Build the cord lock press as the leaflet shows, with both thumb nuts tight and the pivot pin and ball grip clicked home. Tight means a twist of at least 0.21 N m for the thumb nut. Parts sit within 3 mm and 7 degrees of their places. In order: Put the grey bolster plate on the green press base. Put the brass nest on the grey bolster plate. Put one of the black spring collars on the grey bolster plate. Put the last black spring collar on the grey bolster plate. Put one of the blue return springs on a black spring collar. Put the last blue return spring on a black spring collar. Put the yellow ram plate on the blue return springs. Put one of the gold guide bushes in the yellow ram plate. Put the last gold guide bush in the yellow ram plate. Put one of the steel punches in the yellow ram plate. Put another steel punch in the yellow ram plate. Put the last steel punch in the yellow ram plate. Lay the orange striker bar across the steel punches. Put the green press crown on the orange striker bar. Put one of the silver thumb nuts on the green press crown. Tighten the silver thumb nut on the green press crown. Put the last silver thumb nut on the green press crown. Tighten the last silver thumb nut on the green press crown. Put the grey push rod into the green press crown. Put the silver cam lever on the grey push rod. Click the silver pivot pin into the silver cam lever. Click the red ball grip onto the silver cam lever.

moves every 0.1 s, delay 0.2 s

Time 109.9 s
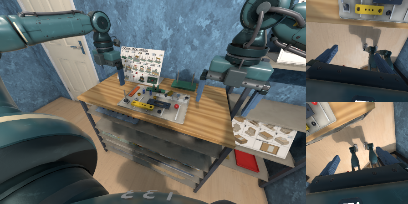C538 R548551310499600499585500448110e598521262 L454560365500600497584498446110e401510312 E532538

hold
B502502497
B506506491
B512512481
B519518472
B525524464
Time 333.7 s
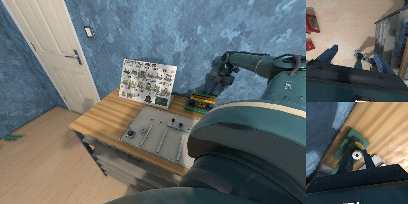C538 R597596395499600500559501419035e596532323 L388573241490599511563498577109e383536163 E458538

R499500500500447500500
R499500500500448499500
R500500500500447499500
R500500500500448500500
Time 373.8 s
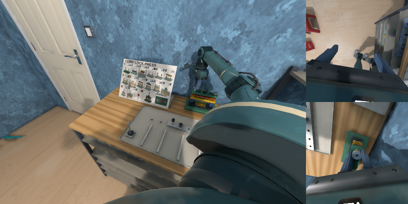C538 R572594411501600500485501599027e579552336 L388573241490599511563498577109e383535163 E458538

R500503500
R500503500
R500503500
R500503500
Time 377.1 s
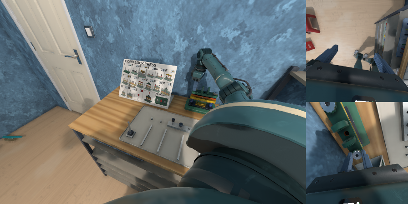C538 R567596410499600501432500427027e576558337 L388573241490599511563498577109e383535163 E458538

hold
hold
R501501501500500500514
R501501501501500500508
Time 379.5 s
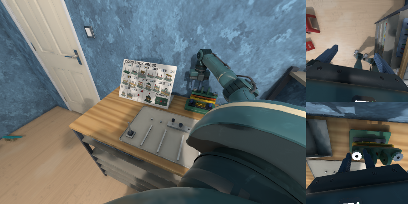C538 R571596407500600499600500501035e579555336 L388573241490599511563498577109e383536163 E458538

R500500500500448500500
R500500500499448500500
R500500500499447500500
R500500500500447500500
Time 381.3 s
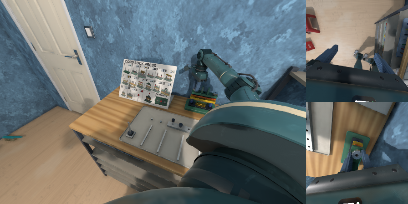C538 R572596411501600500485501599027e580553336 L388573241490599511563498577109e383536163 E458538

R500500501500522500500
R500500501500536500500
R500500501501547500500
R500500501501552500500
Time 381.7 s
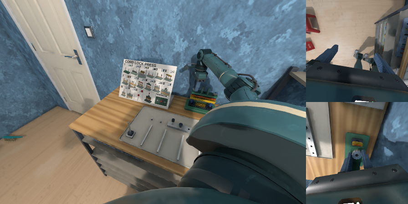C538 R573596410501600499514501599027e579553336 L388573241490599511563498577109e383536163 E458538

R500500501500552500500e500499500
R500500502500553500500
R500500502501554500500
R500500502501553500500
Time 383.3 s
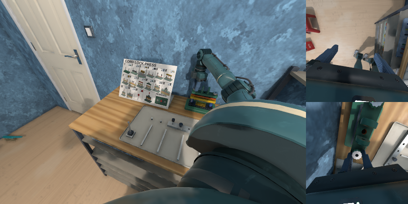C538 R567596408499600500496500400027e578557336 L388573241490599511563498577109e383535163 E458538

R502500501500552499500
R502500500500543500500
R502500500501532499500
R502500500500517499500
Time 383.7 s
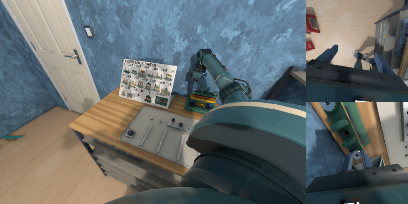C538 R567596410499600501432500426027e576558336 L388573241490599511563498577109e383535163 E458538

hold
hold
hold
R502500500500501500515
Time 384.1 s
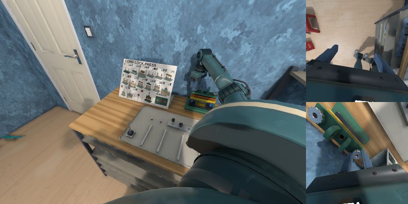C538 R567596411499600501422500437027e576559337 L388573241490599511563498577109e383535163 E458538

R502500500500501500508
hold
hold
R500500499500494499500
R500500499500484499500
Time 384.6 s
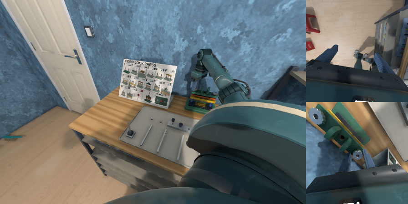C538 R567596411499600501422500438035e576559336 L388573241490599511563498577109e383535163 E458538

R500500500500471500500
R500500500500458500500
R500500500500451500500
R499500500500448500500
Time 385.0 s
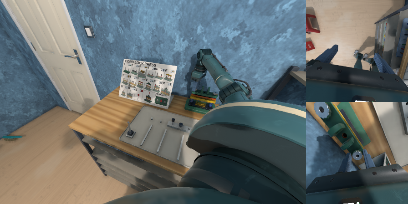C538 R567596410500600501437501422035e576558336 L388573241490599511563498577109e383535163 E458538

R499500501500448501500
R500500501500448500500e503493500
R500500500500448500500
R500500500500448500500
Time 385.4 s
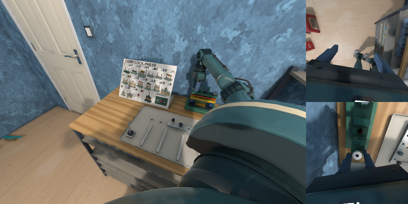C538 R567596408499600500506501400035e577557336 L388573241490599511563498577109e383535163 E458538

R500500500499447500500
R501499500499447500500
R500499500500447500500
R500500500500448500500
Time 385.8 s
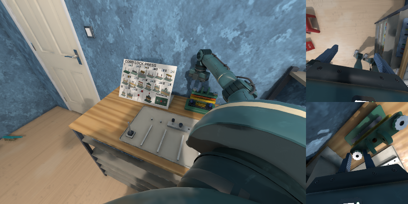C538 R569596406499600499579500439035e578555336 L388573241490599511563498577109e383536163 E458538

R500500500500448500500
R500500500500447500500
R500500500500448500500
R500500500500448500500
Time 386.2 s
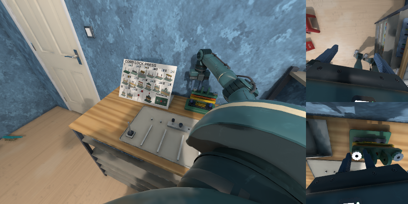C538 R571596407500600499599500511035e579554336 L388573241490599511563498577109e383536163 E458538

R500500500500448500500
R500500500500447500500
R500500500500448500500
R500500500500448500500
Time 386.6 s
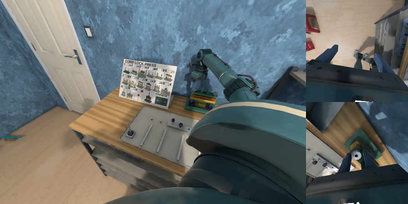C538 R573596408501600499571500570035e579554336 L388573241490599511563498577109e383536163 E458538

R500500500500453500500
R500500500500463500500
R500500500500477500500
R500500500500490500500
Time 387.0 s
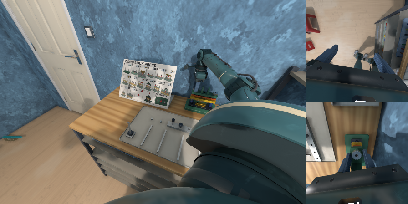C538 R573596411501600500499500600035e580553336 L388573241490599511563498577109e383536163 E458538

hold
hold
R500500500500500500465
hold
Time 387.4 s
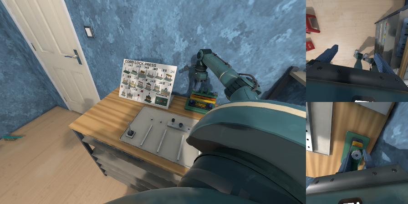C538 R572596411501600500485500599035e580553336 L388573241490599511563498577109e383536163 E458538

hold
R500500501
hold
hold
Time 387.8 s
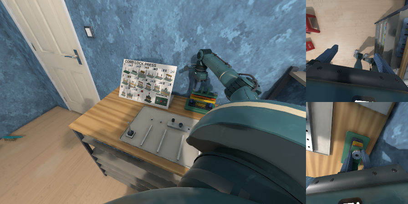C538 R572596411501600500485501599027e580553336 L388573241490599511563498577109e383536163 E458538

R500501501500506500500
R500501501500516500500
R500501501500529500500
R500501501500542500500
R499501501500550500500e501499500
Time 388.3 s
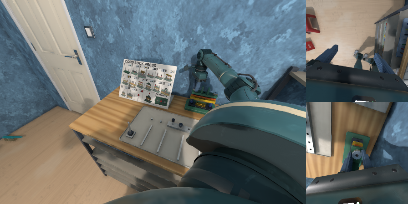C538 R573596411501600499500501600027e579553336 L388573241490599511563498577109e383536163 E458538

R499501501500553500500
R499501501500553500500
R500501502500553499500
R500501502500553500500
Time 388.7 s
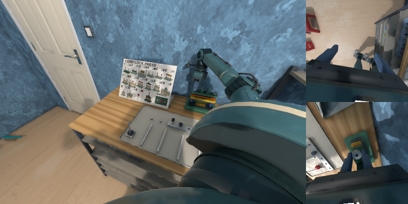C538 R573596408501600499565501576027e580552336 L388572241490599511563498577109e383535163 E458538

R500501502501553500500
R500501502501553500500
R500501502501553500500
R500500502501553499500
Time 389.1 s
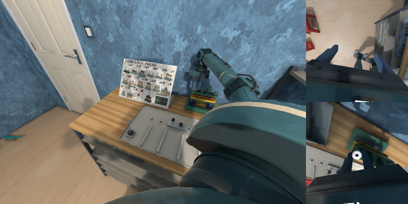C538 R571596406500600498599500510027e579554336 L388572241490599511563498577109e383535163 E458538

R501500502501553499500
R501500502501553499500
R501500502501553499500
R501500502501553499500
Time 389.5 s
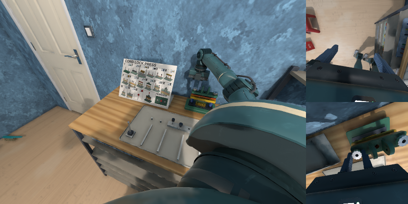C538 R569596406499600498585500447027e579555336 L388572241490599511563498577109e383535163 E458538

R501500501501554499500
R501500501500553499500e499500500
R501500501500553500500
R501500501500554500500
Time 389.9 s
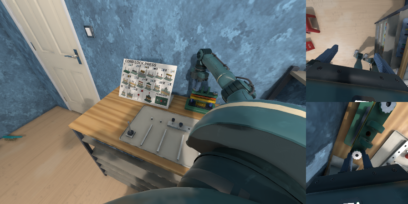C538 R567596407499600500515500401027e578556336 L388572241490599511563498577109e383535163 E458538

R502500501500553500500
R502500501500548499500
R502500500500537499500
R501500500501524500500
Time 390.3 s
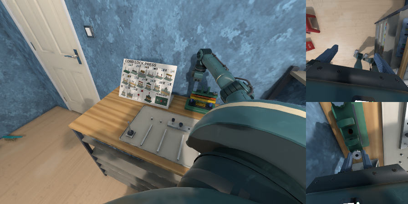C538 R567596410499600501443500418027e576558336 L388573241490599511563498577109e383535163 E458538

hold
R501500500500503499500
hold
hold
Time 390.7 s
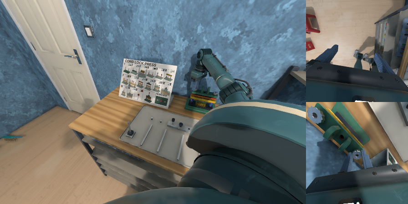C538 R567596411499600501422500437027e576558336 L388573241490599511563498577109e383535163 E458538

R502500500500500500514
R501500500500500500507
hold
hold
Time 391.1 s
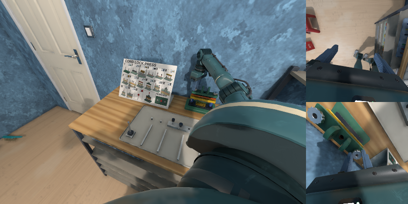C538 R567596411499600501422500438032e576558336 L388573241490599511563498577109e383535163 E458538

R500501500500498500500
R500500500500489500500
R500500500500478500500
R500500500500465500500
